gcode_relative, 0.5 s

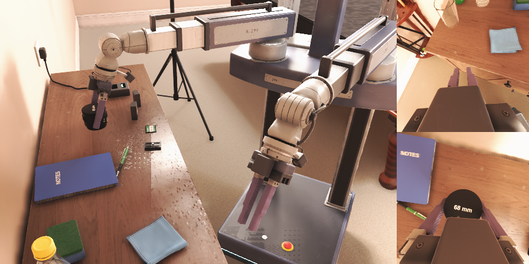R 543 -550 72, 28 -21 -94, -61 -79 0, 74. L 740 49 104, 58 -11 -81, -34 -93 -12, 18. Camera 1232 209 643, -73 -41 -54, -49 87 0

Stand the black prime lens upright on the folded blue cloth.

T1 G91 G1 X50.6 Y79.6 Z0.4 A-0.3 B0.3 C8.9 S68.4
